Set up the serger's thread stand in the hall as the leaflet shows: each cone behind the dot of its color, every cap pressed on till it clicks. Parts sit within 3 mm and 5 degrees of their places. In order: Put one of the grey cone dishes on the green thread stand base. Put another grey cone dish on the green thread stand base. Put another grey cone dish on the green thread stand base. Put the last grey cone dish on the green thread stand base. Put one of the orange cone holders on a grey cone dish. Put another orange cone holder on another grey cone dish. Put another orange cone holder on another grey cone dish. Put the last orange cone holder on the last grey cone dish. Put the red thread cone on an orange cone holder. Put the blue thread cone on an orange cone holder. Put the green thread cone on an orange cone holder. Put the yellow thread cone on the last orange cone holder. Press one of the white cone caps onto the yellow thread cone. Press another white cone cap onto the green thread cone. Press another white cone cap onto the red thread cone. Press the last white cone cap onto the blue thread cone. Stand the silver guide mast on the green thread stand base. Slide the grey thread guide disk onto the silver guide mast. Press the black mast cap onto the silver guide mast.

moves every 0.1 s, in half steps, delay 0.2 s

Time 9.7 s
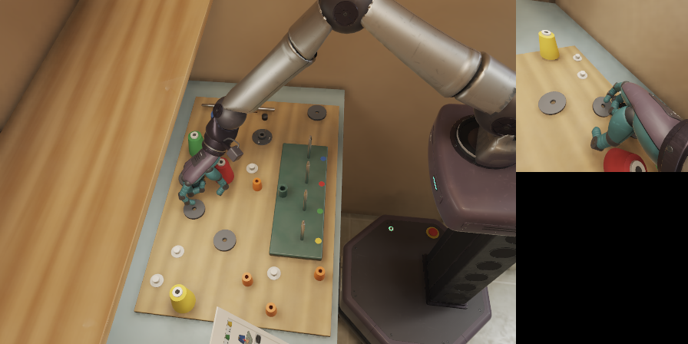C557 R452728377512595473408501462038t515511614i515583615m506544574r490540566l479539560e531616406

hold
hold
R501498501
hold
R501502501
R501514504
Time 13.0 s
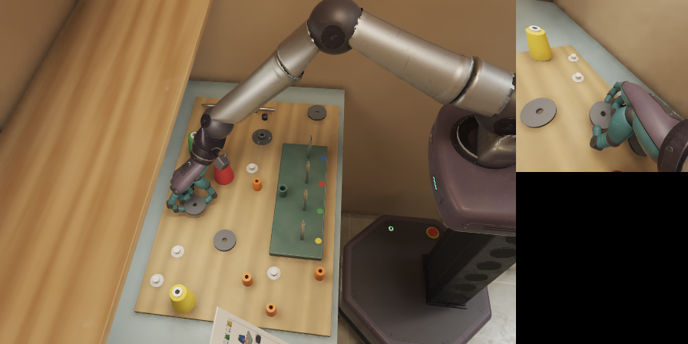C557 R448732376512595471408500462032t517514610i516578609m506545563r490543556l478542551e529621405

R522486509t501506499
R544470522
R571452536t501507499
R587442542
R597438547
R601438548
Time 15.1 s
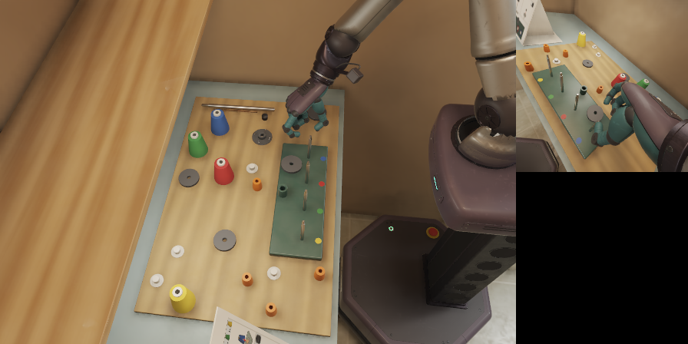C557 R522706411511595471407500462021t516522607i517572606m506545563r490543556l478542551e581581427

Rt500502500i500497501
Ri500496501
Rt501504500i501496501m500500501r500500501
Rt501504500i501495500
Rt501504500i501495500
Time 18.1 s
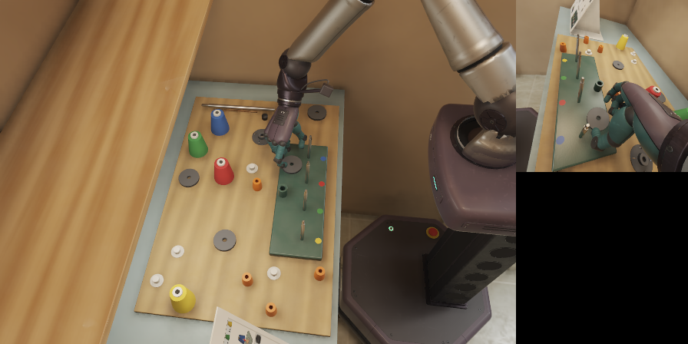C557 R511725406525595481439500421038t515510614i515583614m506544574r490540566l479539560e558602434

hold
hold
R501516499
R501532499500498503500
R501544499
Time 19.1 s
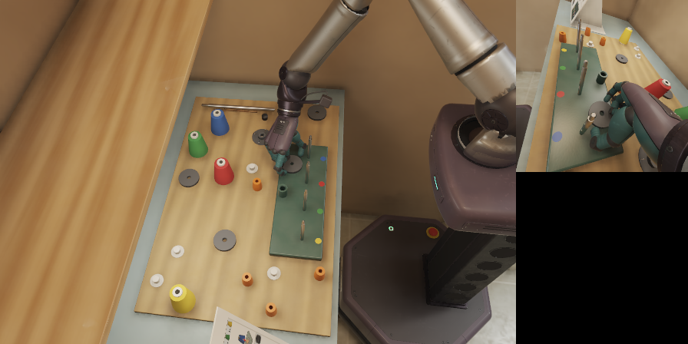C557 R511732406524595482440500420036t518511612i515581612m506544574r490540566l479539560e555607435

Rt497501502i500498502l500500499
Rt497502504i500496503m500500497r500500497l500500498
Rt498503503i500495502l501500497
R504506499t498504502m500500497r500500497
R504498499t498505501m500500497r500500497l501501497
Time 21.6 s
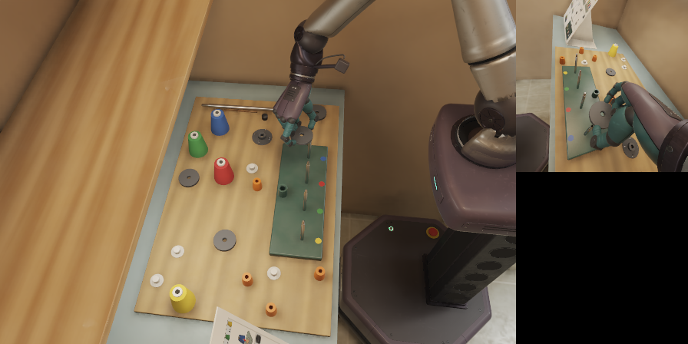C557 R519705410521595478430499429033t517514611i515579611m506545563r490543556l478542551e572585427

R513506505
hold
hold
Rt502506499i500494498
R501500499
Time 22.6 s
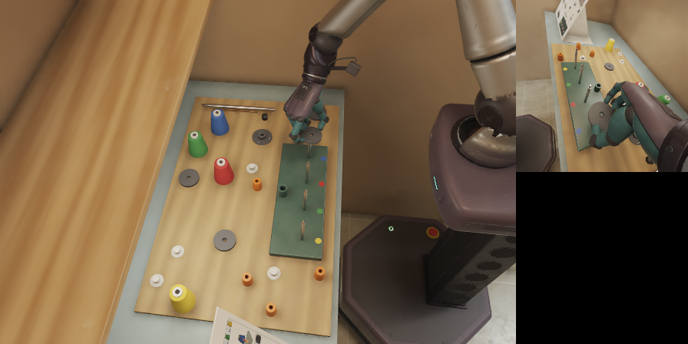C557 R522709411520595477426499432031t518515610i516577610m506545563r490543556l478542551e573586430

R503532500t500505499
R503548500
R501562499
R501572499
R501574499
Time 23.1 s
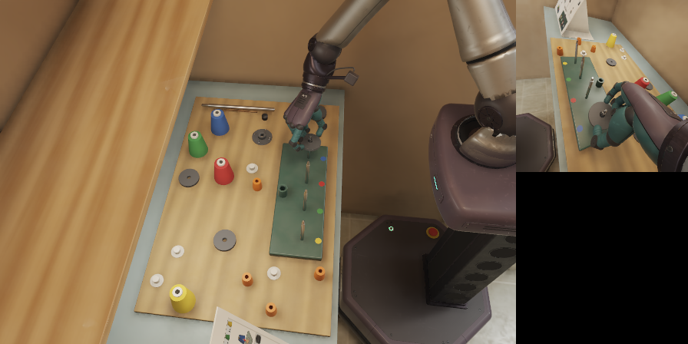C557 R522718411520595477426499432031t516515610i516577610m506545563r490543556l478542551e570593435

R503564500
R501550499t501506498
R501530499
hold
Rt500504500i500497499
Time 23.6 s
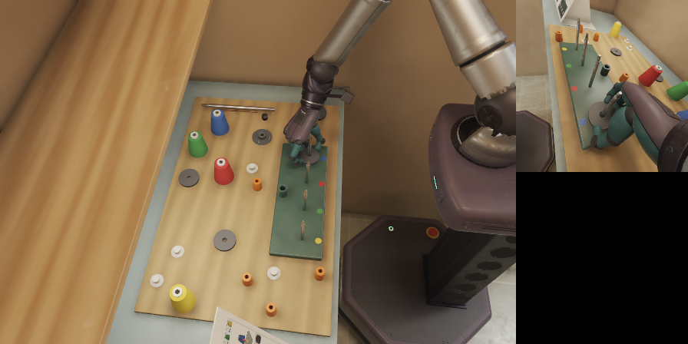C557 R522731411520595477426499432031t517515609i516578610m506545563r490543556l478542551e566604441

hold
Rt500503501m500500501r500499501l500500501
R503504497500500500500t500502501i500498500
R503502497t500501500i500499500r500500501
R503498497t500499502i500501502m500500499r500501499l500500499
R503482497t500497504i500503505
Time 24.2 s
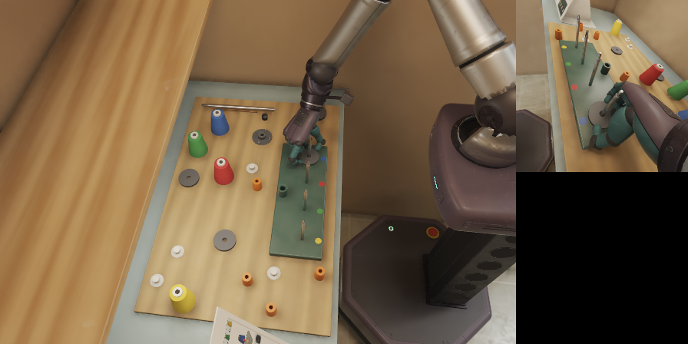C557 R522732411521595478427500432032t518515608i515579610m506545564r490543557l478542551e565604441

R500466500499502501500t499498504i500503505
R487464507499508501500t499497504m500500501r500500501l501500501
R468474513500518500500m500499505r500497503l500500503e501484486
R447482519500528500500t499499501i500501500m500498507r500498506l500499503e493492490
R430484524500538500500t499500500m500499507r500499504l501498505
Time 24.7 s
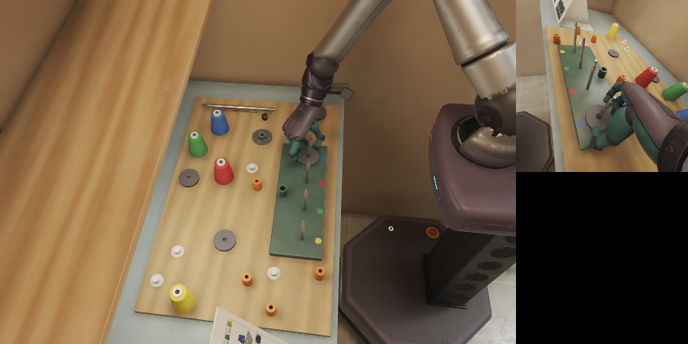C557 R520727412519595476423500436037t517511614i515582615m506544565r490542557l478542552e567600439

R423482525500542500500t499500500m500500506r500500502l501499503
R421482524500544500500r500500502
R420482516501544501500l500500502
R420482514501546501500r500500502
R420484508501544501500m500500501r500500502
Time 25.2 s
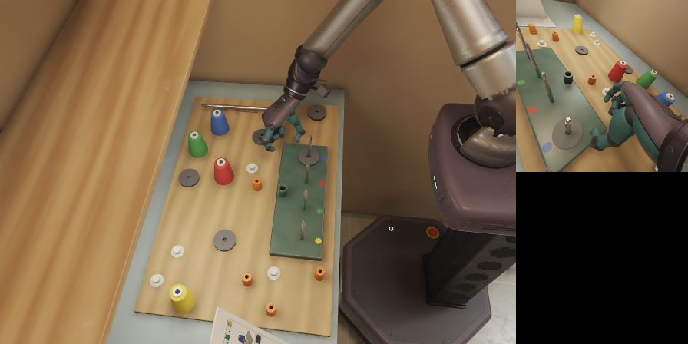C557 R502723417512595471407500463037t516511614i515583615m506543573r490541562l478540557e565600437

R423484505500544500500r500500502l500500502
R422484498500544500500r500500502
R424482494500546500500
R424482491501546501500r500499501l501499501e478502482
R426482484501544501500e478506485
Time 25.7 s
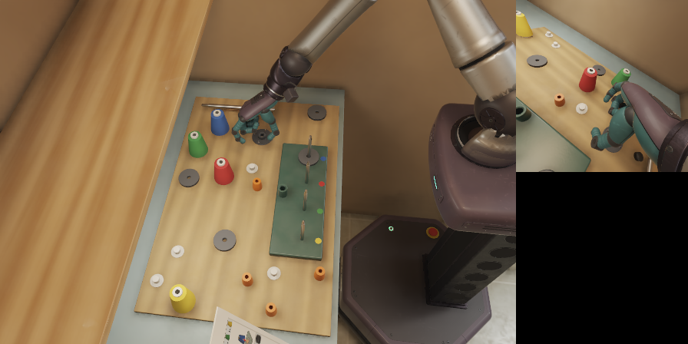C557 R483720418502595469400501497037t515511614i515583615m506543574r490541565l478540559e561600434

R426482481501544501500
R426482478500544500500
R427482474500544500500
R428482469500544500500
R426482464501544501500
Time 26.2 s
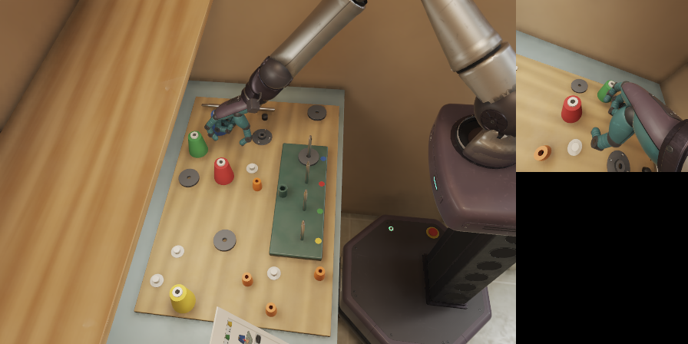C557 R464716413490595471406501534037t515511614i515583615m506543574r490540566l479539560e557603433

R428488460501544501500
R430504456501544501500
R433524453500542500500
R441552456500536500500
R452574463500530500500
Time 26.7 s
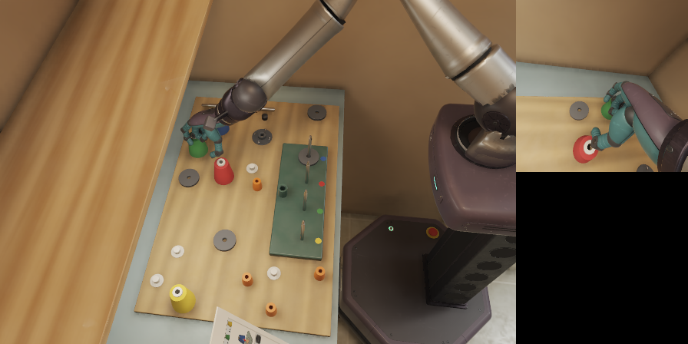C557 R447717404481595476423501564037t515511614i515583615m506543574r490540566l479539560e546612429

R467576473501522501500
R481560482501514501500
R493534490
hold
hold
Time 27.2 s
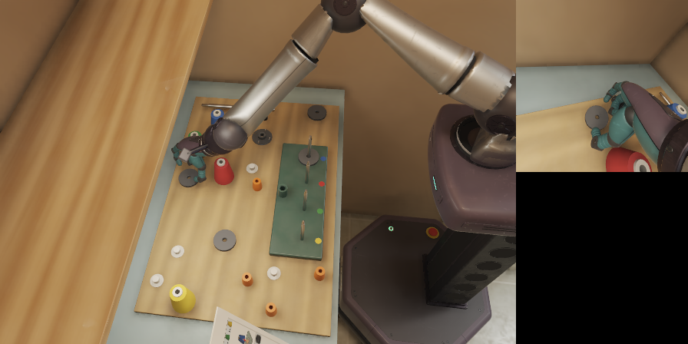C557 R441730400478595479432501573037t515511614i515583615m506543574r490540566l479539560e535625422

hold
R500514500500502500500
R499530501
R499540501
R500536500501500501500
R501524499
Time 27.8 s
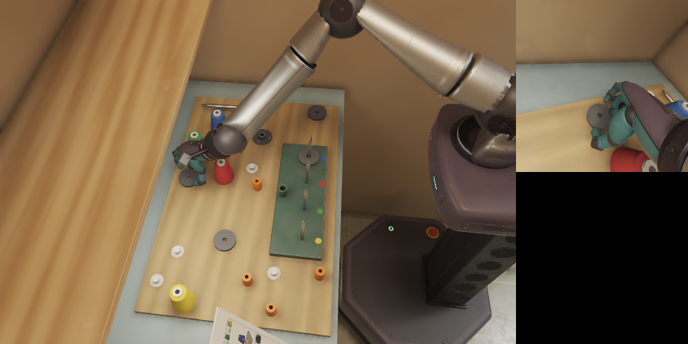C557 R441734400478595479433501574037t515511614i515583615m506543574r490540566l479539560e533628421

Rt500503496i501495493
Rt499505494
Rt499505495i500495495
Rt498502502i499499502l500500499
Rt499503504i500496503m500500497r500500498l500500498
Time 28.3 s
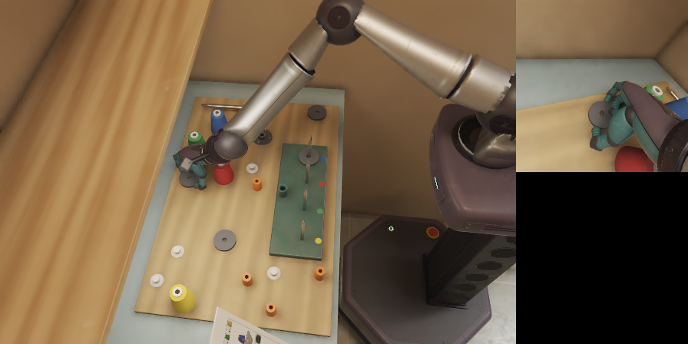C557 R441737399477595478432501574033t517513608i516580609m506543574r490540566l479539560e533630420

Rt498504503i500495502r500500497l501500497
R504508502t499506500i501494498m500500497r500500497
R503500500t499506499m500500497r500500497l501500497
R504490502m500500497r500500497
R503478500
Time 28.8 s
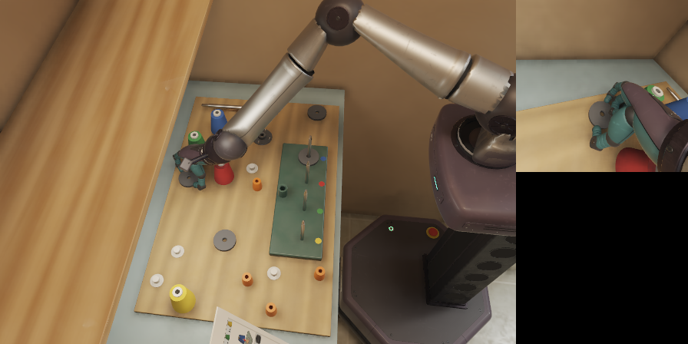C557 R440737400477595479433500574033t517513609i516579610m506543570r490540562l479539556e533630420

R503470500m500500497r500500497l500500498
R503476500
R503488500m500500497r500501497l500501498
hold
Ri500495499m500501497l500501499
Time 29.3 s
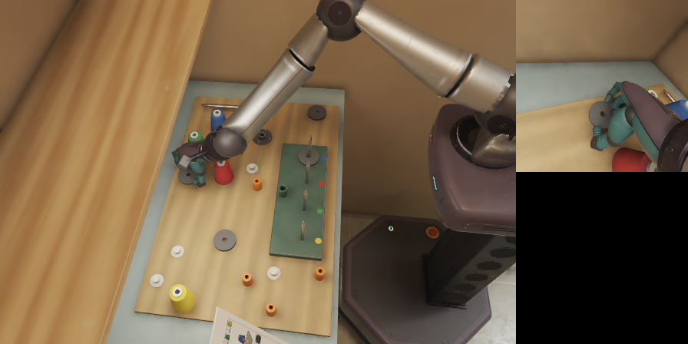C557 R441733400477595479433500574033t516513609i516579609m506543566r491540559l479539554e534627421

Rr499501499l500501499
R504494499t500507499
R514478492i501494499m500501499r499501499l500501499
R528458483t501507499r500501499
R547436471r500502499l500501499e525442507
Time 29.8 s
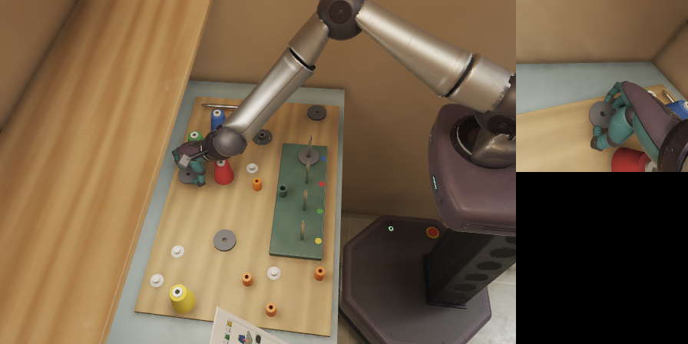C557 R441732399477595479433500574033t515513609i515579609m506545563r490541557l478541552e534625421

R562424462e534430507
R577424454
R584432447
R590444444
R595452440
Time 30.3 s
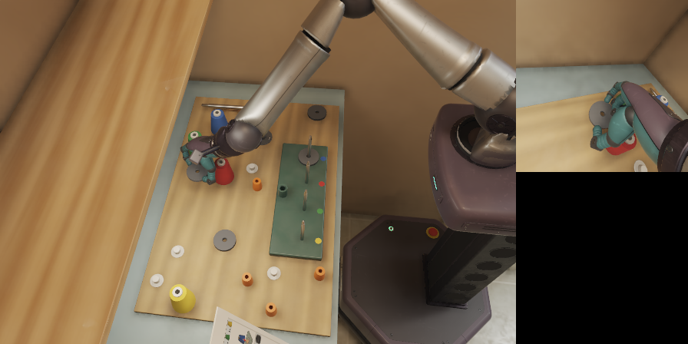C557 R455716390477595480433499574033t516513609i516579609m506545562r490543556l478542551e541610421

R597462438e527448486
R599468436e526456484
R600472438e523460481
R600472438e521460475
R599470436e518460472
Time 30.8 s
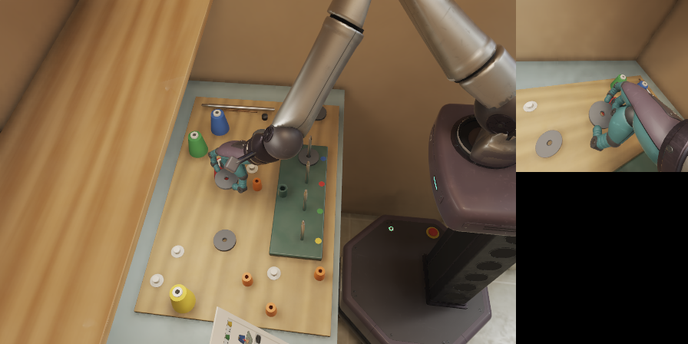C557 R474708378476595479433499574033t516513609i516579609m506545562r490543556l478542551e548598417

R600472435e514464468
R600482435e507472466
R602492436e496484463
R597506440e480498461
R590516444e468510459
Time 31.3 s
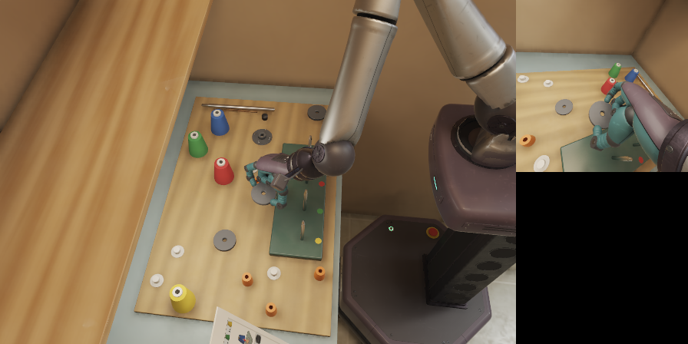C557 R498703362477595480433499574033t516514609i516579609m506545562r490543556l478542551e551590410

R571522456e465520462
R551522470
R529514484
hold
hold
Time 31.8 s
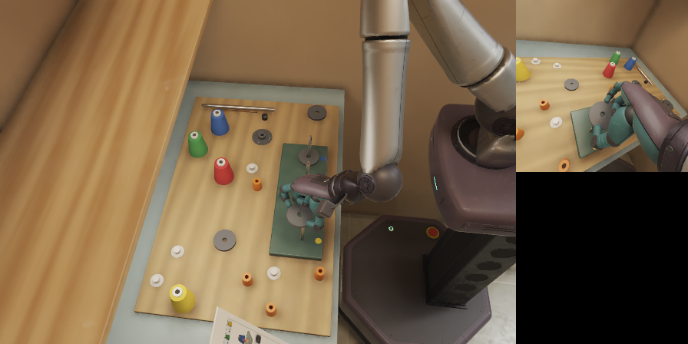C557 R513707352477595479433500574032t516515609i516578609m506545562r490543556l478542551e544593403

hold
R500508500
R499516499
R499522499
R500524500
